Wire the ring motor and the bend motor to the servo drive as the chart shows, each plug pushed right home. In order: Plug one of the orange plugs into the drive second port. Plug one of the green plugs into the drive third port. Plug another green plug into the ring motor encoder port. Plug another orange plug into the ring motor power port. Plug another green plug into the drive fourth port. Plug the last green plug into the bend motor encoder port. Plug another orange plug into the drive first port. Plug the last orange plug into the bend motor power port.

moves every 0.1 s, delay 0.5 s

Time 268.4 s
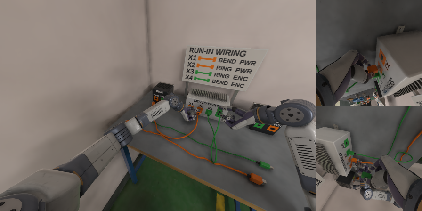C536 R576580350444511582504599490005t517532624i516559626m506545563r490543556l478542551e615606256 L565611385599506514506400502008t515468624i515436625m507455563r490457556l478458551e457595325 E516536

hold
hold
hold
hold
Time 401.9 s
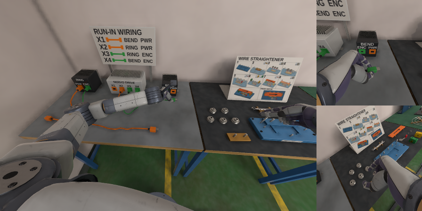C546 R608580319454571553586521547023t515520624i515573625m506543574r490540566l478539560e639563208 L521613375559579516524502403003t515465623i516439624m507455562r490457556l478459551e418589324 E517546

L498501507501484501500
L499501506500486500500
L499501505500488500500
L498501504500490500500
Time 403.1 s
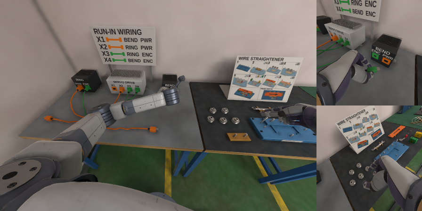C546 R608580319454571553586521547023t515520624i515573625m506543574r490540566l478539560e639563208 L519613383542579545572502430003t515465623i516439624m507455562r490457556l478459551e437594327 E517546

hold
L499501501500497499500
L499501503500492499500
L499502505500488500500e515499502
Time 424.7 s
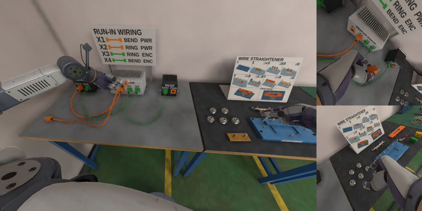C546 R608580319454571553586521547023t515520624i515573625m506543574r490540566l478539560e639563207 L454581371589543515541437434008t516469624i516437625m507455563r490457556l478458551e368554283 E517546

L481512509490491491500
L481513509490490491500
L481514509489490490500
L481515508489491490500
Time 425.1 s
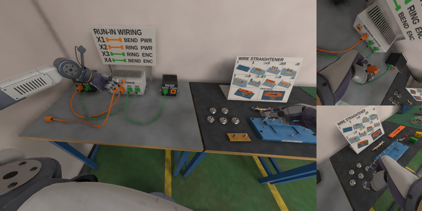C546 R608580319454571553586521547023t515520624i515573625m506543574r490540566l478539560e639563207 L447582374592535519540425446008t516469624i516437625m507455563r490457556l478458551e368553282 E517546

L480516508489491491500
L481517508490491491500
L481518508490491491500
L482519509491492492500
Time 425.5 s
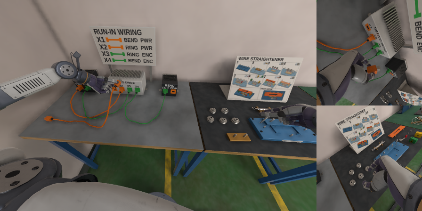C546 R608580319454571553586521547023t515520624i515573625m506543574r490540566l478539560e639563207 L439587378593526527535414463008t516469624i516437625m507455563r490457556l478458551e368552281 E517546

L481521509492493493500
L482524509492494494500
L482527510492494494500
L483529510493493494500
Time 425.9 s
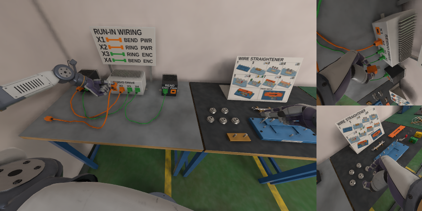C546 R608580319454571553586521547023t515520624i515573625m506543574r490540566l478539560e639563207 L432593382592518536526405481008t516469624i516437625m507455563r490457556l478458551e368553281 E517546

L485530511494494494500
L487529512495495495500
L489531514497497497500
L490529515e510516518
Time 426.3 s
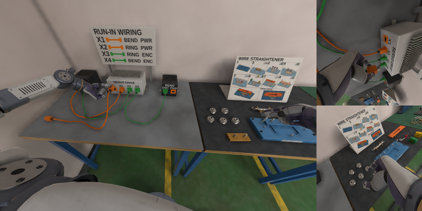C546 R608580319454571553586521547023t515520624i515573625m506543574r490540566l478539560e639563207 L424601386589514543517402495008t516469624i516437625m507455563r490457556l478458551e369555284 E517546

L492524517
L495514518
L499508518
L501502518
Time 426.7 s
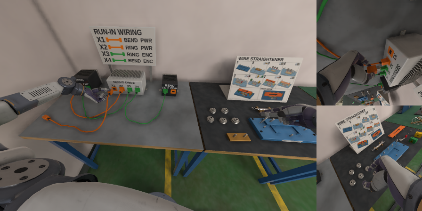C546 R608580319454571553586521547023t515520624i515573625m506543574r490540566l478539560e639563207 L418613391587510549509401505008t516469624i516437625m507455563r490457556l478458551e371561288 E517546

L501500515
L501499511
hold
hold
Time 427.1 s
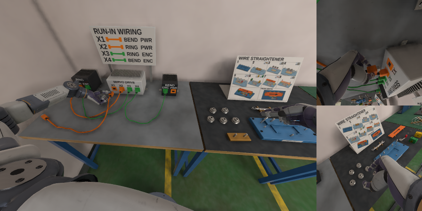C546 R608580319454571553586521547023t515520624i515573625m506543574r490540566l478539560e639563208 L414622397586510550508401506008t516469624i516437625m507455563r490457556l478458551e375567295 E517546

hold
hold
hold
hold
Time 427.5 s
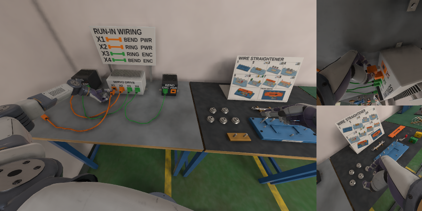C546 R608580319454571553586521547023t515520624i515573625m506543574r490540566l478539560e639563208 L414623404586510550508401506008t516469624i516437625m507455563r490457556l478458551e380570300 E517546

L499500501499500500500
L499500501499501499500
L499500502
L498500503499501499500
L498500503499502499500
L498500503499502499500t503464483
L499500503499501499500
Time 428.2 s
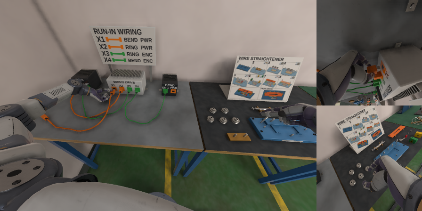C546 R608580319454571553586521547023t515520624i515573625m506543574r490540566l478539560e639563208 L414623404586510550508401507008t516469624i516437625m507455563r490457556l478458551e380570301 E517546

L499499504499501499500
L499499504
L500500505
L500500505
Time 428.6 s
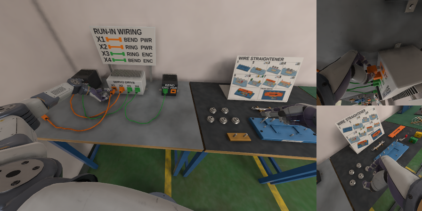C546 R608580319454571553586521547023t515520624i515573625m506543574r490540566l478539560e639563208 L414623405587510548507401508008t516469624i516437625m507455563r490457556l478458551e382571303 E517546

L501500505
L501500505
L501500505
L501499504
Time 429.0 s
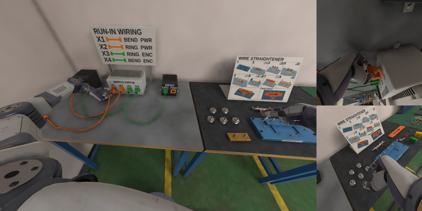C546 R608580319454571553586521547023t515520624i515573625m506543574r490540566l478539560e639563208 L413623406588509546506401509008t515469624i516437625m507455563r490457556l478458551e384573306 E517546

hold
L501499503
hold
hold
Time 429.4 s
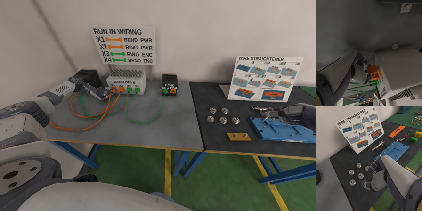C546 R608580319454571553586521547023t515520624i515573625m506543574r490540566l478539560e639563208 L414623408588509546506401509008t514469624i515437625m507455563r490457556l478458551e386573308 E517546

hold
hold
hold
hold
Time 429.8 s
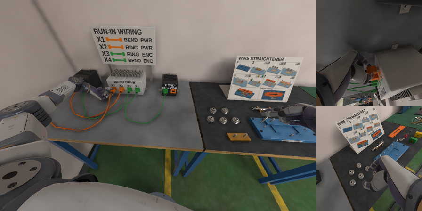C546 R608580319454571553586521547023t515520624i515573625m506543574r490540566l478539560e639563208 L413623409588510546506401509008t513469624i515437625m507455563r490457556l478458551e387573308 E517546

hold
Lt507465483
hold
hold
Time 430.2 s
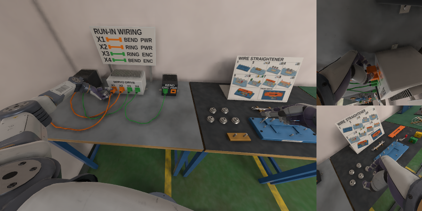C546 R608580319454571553586521547023t515520624i515573625m506543574r490540566l478539560e639563208 L413623409588510546506401509008t513469624i515437625m507455563r490457556l478458551e387573308 E517546

hold
hold
hold
hold
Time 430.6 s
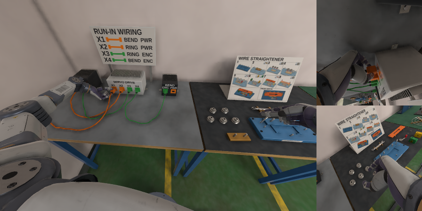C546 R608580319454571553586521547023t515520624i515573625m506543574r490540566l478539560e639563208 L413623409588510546506401509008t513469624i515437625m507455563r490457556l478458551e387573308 E517546

L501499504
L501499505
L502499505
L502500506
L502500506
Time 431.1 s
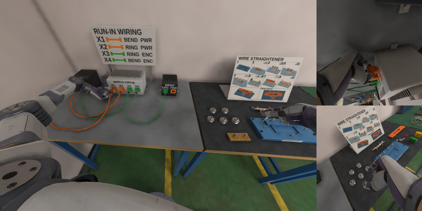C546 R608580319454571553586521547023t515520624i515573625m506543574r490540566l478539560e639563208 L414623409588509546506401509008t514469624i515437625m507455563r490457556l478458551e387573308 E517546

L502499507
L503500508
L503500509t508465484
L503500509
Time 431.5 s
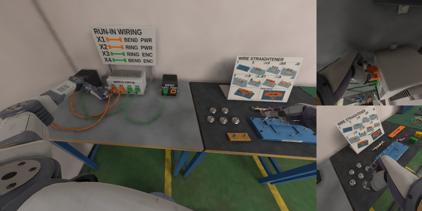C546 R608580319454571553586521547023t515520624i515573625m506543574r490540566l478539560e639563208 L414623410588510546506401509008t514469623i515437625m507455563r490457556l478458551e388574310 E517546

L503500510
L504500511t507466484
L504500511
L504500511
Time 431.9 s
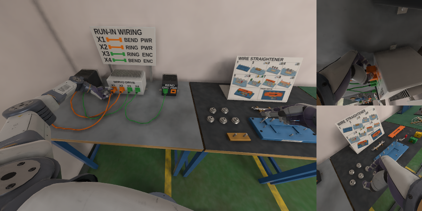C546 R608580320454571553586521547023t515520624i515573625m506543574r490540566l478539560e639563208 L413623411588510546506401509008t512468623i515437625m507455563r490457556l478458551e389574311 E517546

L504500511
hold
hold
L505500510
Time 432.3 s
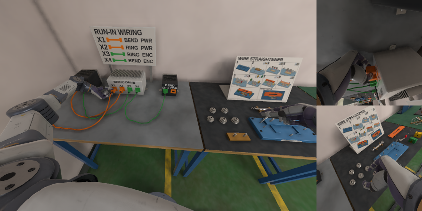C546 R608580320454571553586521547023t515520624i515573625m506543574r490540566l478539560e639563209 L413623412588510546506401510007t510468623i515436625m507455563r490457556l478458551e390574313 E517546

hold
hold
hold
L504499510500499500500
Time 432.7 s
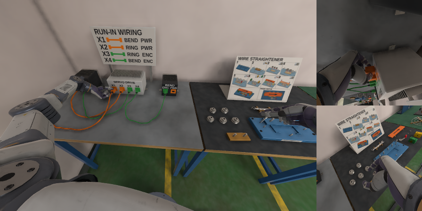C546 R608580320454571553586521547023t515520624i515573625m506543574r490540566l478539560e639563209 L413623412588510546506401510007t508467623i515436625m507455563r490457556l478458551e391575314 E517546

hold
L504499510500499499500
L504499510
L504498511
L504498511501498500500
L504498511500498499500
hold
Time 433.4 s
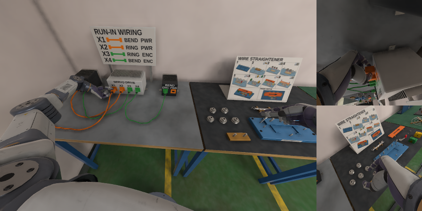C546 R608580320454571553586521547023t515520624i515573625m506543574r490540566l478539560e639563209 L413623412588510546506401511007t508467622i515436625m507455563r490457556l478458551e392575314 E517546

L504498511
L504498511501498499500
L504497511
hold
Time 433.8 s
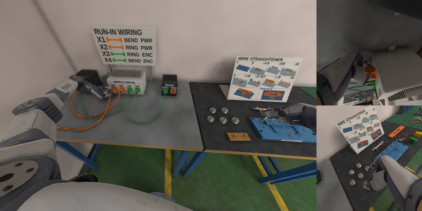C546 R608580320454571553586521547023t515520624i515573625m506543574r490540566l478539560e639563209 L413623412588510546505401512006t507466622i515435625m507455563r490457556l478458551e393575315 E517546

L504498511501499500500
hold
hold
hold
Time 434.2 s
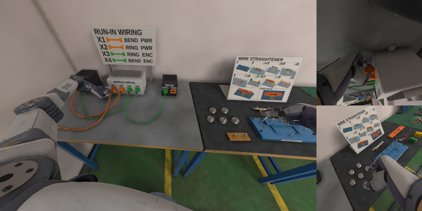C546 R608580320454571553586521547023t515520624i515573625m506543574r490540566l478539560e639563209 L413622413588509546504401513006t506466622i515435625m507455563r490457556l478458551e393575315 E517546

hold
hold
hold
hold
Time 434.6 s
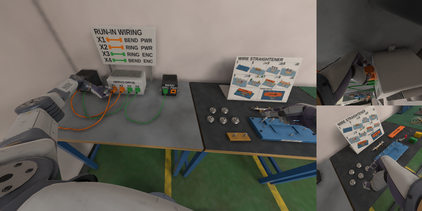C546 R608580320454571553586521547023t515520624i515573625m506543574r490540566l478539560e639563209 L413622413588510546504401514005t505465621i515435625m507455563r490457556l478458551e394575316 E517546

L504498511501498499500
hold
L505498512501497499500
hold
L505497512502497499500
L506497512
L506498512502498499500
L506498513501498498500
hold
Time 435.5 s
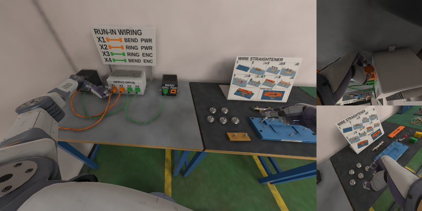C546 R608580320454571553586521547023t515520624i515573625m506543574r490540566l478539560e639563209 L413622413588510547503401515005t504465621i515434625m507455563r490457556l478458551e394575316 E517546

L507497513502497499500
L507497513502497499500t515471487i508539481
hold
L507497513
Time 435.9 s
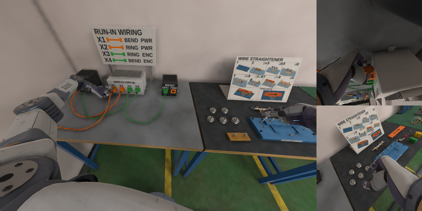C546 R608580320454571553586521547023t515520624i515573625m506543574r490540566l478539560e640563209 L413622414587509549502401515005t504464621i515434625m507455563r490457556l478458551e393575315 E517546

hold
hold
hold
hold
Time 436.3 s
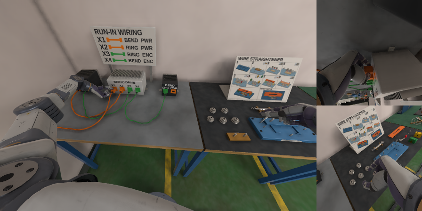C546 R608579320454571553586521547023t515520624i515573625m506543574r490540566l478539560e640563209 L413622414586508550501401515004t503464620i515434626m507455563r490457556l478458551e393575315 E517546

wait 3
L507496512
hold
L507495512
hold
L507494512
hold
L507494511
L506494511
L506494511
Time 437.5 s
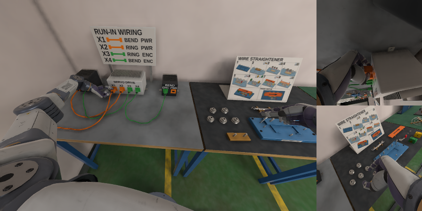C546 R608580320454571553586521547023t515520624i515573625m506543574r490540566l478539560e640563209 L413622414586509550501401515004t502463620i515433626m507455563r490457556l478458551e393575315 E517546

L507493511
hold
L506493511
hold
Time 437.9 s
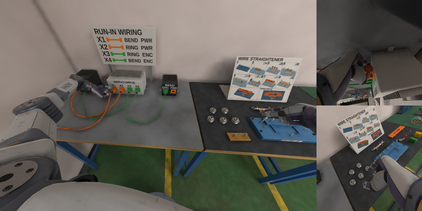C546 R608580320454571553586521547023t515520624i515573625m506543574r490540566l478539560e640563209 L413622414586509550501401516003t502461620i514431626m507455563r490457556l478458551e393574315 E517546

hold
hold
hold
hold
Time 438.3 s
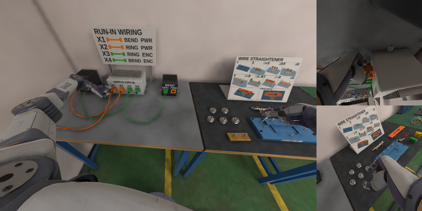C546 R608580320454571553586521547023t515520624i515573625m506543574r490540566l478539560e640563208 L413621414586509550501401516003t503461619i514430626m507455563r490457556l478458551e393574315 E517546

hold
hold
L505495506
L504496504
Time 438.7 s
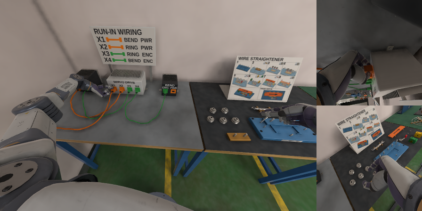C546 R608580320454571553586521547023t515520624i515573625m506543574r490540566l478539560e640563208 L414621414586509551501401516003t504461620i514430626m507455563r490457556l478458551e393574315 E517546

L504497503
L504497502
L504498500
L503498499
L503498499
L503498499
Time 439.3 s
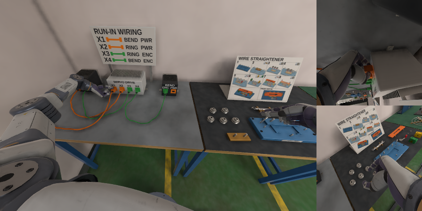C546 R608580319454571553586521547023t515520624i515573625m506543574r490540566l478539560e640563208 L414621414586509551501401515004t505461620i514430626m507455563r490457556l478458551e392574313 E517546

L503498499
hold
hold
Lt510471486
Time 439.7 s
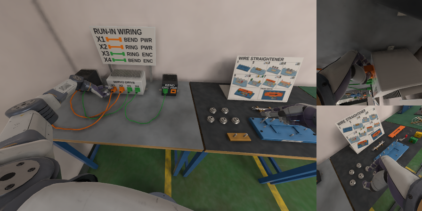C546 R608580319454571553586521547023t515520624i515573625m506543574r490540566l478539560e640563207 L414621413585508551501401514004t506462621i515431626m507455563r490457556l478458551e390574311 E517546

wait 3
L502498499
L502499498
hold
L502500498
hold
hold
L502499498
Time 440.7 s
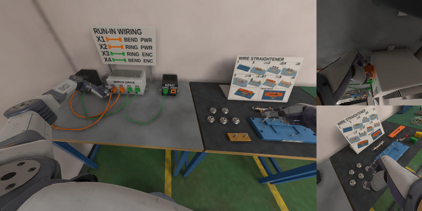C546 R608580319454571553586521547023t515520624i515573625m506543574r490540566l478539560e639563207 L414621412585507552500401514005t507463621i516432626m507455563r490457556l478458551e389574311 E517546

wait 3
Lt509469485i506539481
hold
hold
L501500498t505484494i502521493
L500501497t500501500i499500500
L499501495t500502500i499498500
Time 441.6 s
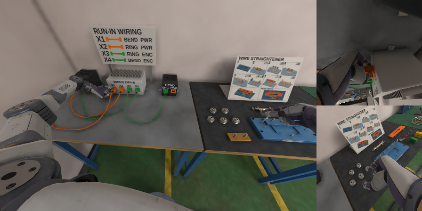C546 R608580319454571553586521547023t515520624i515573625m506543574r490540566l478539560e639563207 L414622412585507552500401514005t507464621i516433626m507455563r490457556l478458551e389574310 E517546

L498501494
L495502494t500501500i500497500
L494502495t500507500i500495500m500500501r500500501l500500501
L495502497t504513501i499494499m500501506r500502504
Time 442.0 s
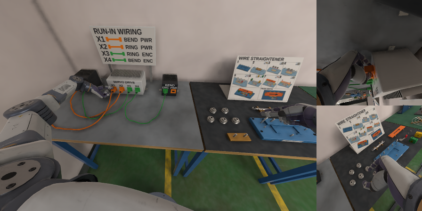C546 R608580319454571553586521547023t515520624i515573625m506543574r490540566l478539560e639563207 L414622412585507552500401514005t507464621i517433626m507455563r490457556l478458551e389574310 E517546

Lt507512502i499498500m500502507r500501503l501502505
Lt506507502i499500500m499501507r500502506l500501503
Lm499500506l501503504
Lr500500504l501502503
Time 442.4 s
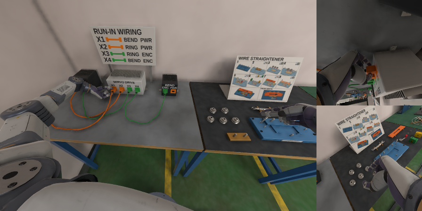C546 R608580319454571553586521547023t515520624i515573625m506543574r490540566l478539560e639563208 L413622411585507551500401513010t507468622i516430626m507455563r490457556l478458551e388574309 E517546

L495500497t501499500r500500502l501501503
L486499492r500500502
L480494486t501500500r500500502e488491489
L480487481m500500501l500500501
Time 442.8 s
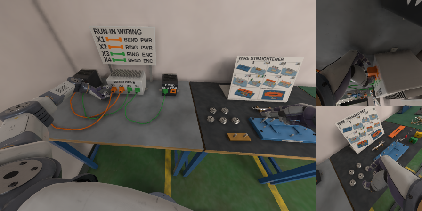C546 R608580319454571553586521547023t515520624i515573625m506543574r490540566l478539560e639563208 L412622410586507551500401514024t513480624i515426626m507457570r490459560l478460555e387574308 E517546

L484477478
L491469478
L496464479
L498463480
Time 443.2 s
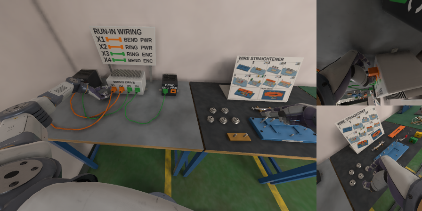C546 R608580319454571553586521547023t515520624i515573625m506543574r490540566l478539560e639563207 L409622408586507551500401514024t514480624i515426626m506457573r490460564l479461558e386574307 E517546

L499463482
L500464484
L501468487
L501474490
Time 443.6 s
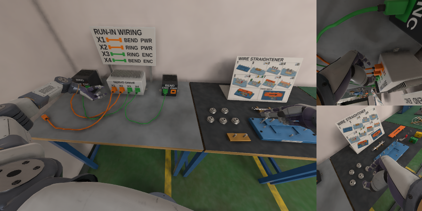C546 R608581319454571553586521547023t515520624i515573625m506543574r490540566l478539560e639563207 L403615400585507552500401514024t515480624i515426626m506457574r490459566l479462559e378568299 E517546

L501482494
hold
hold
hold
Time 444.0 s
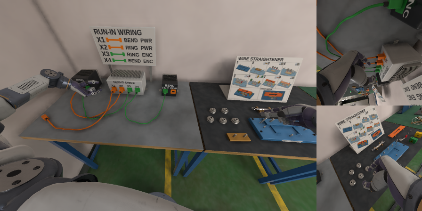C546 R608581319454571553586521547023t515520624i515573625m506543574r490540566l478539560e639563207 L403600393585507552500401514024t515480624i515426626m506457574r490459566l479462559e371559289 E517546

hold
hold
hold
L502499500502502501500
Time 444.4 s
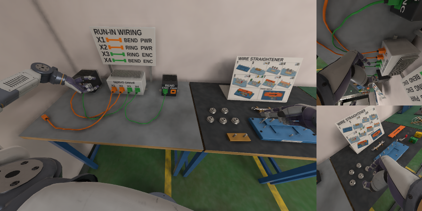C546 R608581319454571553586521547023t515520624i515573625m506543574r490540566l478539560e639563207 L403592390585507551500401514024t515480624i515426626m506457574r490459566l479462559e369556286 E517546

L504499501504504502500
L506498502507506503500
L508498503509508504500
L510497503511510505500
L511497503514512506500
L512497503516514507500e503508504
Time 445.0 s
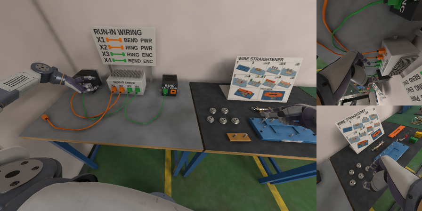C546 R608580319454571553586521547023t515520624i515573625m506543574r490540566l478539560e639563207 L403592390586507551500401513024t515480624i515426626m506457574r490459566l479462559e370556286 E517546

L513498502518516508500
Re499502501 L513499502520517509500e503511505
L513499501522518510500
L511502500523518510500e503513503
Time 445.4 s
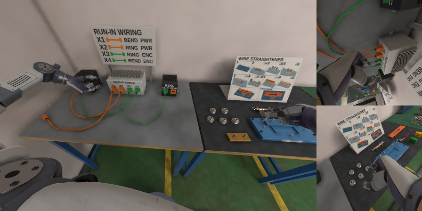C546 R608581319454571553586521547023t515520624i515573625m506543574r490540566l478539560e639563207 L406591391591506542507400500024t515480624i515426626m506457574r490459566l479462559e370557287 E517546

L510501500525519511500
L508504499526520512500e503516501
Re500497499 L505504498528520512500e503517500
L501507496529520513500e502519497
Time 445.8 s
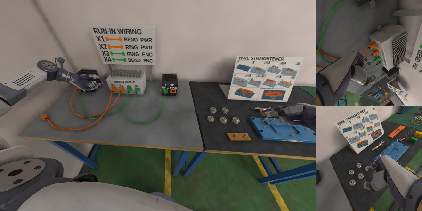C546 R608580319454571553586521547023t515520624i515573625m506543574r490540566l478539560e639563208 L412589391597508523515405473024t515480624i515426626m506457574r490459566l479462559e371560289 E517546

L496508496530518514500e501518495
L492510496530518516500e501519493
L487511495530517517500e501518491
L481513494530516518500e500519489
